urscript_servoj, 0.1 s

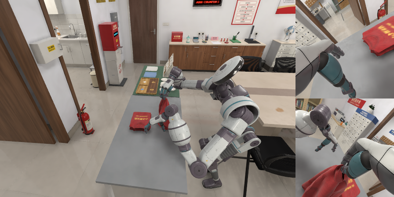R joints 89 48 -27 135 -106 83 -155, 588 -106 327, 19 20 -96, 69 67 27, 0, tips 22 52 151, 30 72 154, 7 70 153. L joints 73 25 -25 126 27 -115 38, 681 137 164, 0 0 -100, -100 0 0, 119, tips 21 14 152, 30 -130 154, 6 -130 154. Torso joints 351. Base. Camera 721 1040 1075, 1 -83 -55, -100 0 -2
servoj([1.5495, 0.8455, -0.4686, 2.3610, -1.8551, 1.4568, -2.7029]) # right
rq_move(255) # right
set_thumb([0.022, 0.052, 0.151]) # right
set_index([0.030, 0.072, 0.154]) # right
set_middle([0.007, 0.070, 0.153]) # right
servoj([1.2713, 0.4427, -0.4405, 2.2016, 0.4692, -2.0093, 0.6719]) # left
rq_move(0) # left
set_thumb([0.021, 0.014, 0.152]) # left
set_index([0.030, -0.130, 0.154]) # left
set_middle([0.006, -0.130, 0.154]) # left
set_torso([0.351])
set_base([0.000, 0.000, 0.0000])

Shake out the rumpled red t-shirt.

servoj([1.5731, 0.8183, -0.4174, 2.3511, -1.8548, 1.4018, -2.7057]) # right
set_thumb([0.026, 0.079, 0.138]) # right
set_index([0.029, 0.051, 0.145]) # right
set_middle([0.007, 0.061, 0.149]) # right
servoj([1.2723, 0.4422, -0.4402, 2.2026, 0.4695, -2.0106, 0.6722]) # left
set_base([0.000, 0.000, 0.0001])
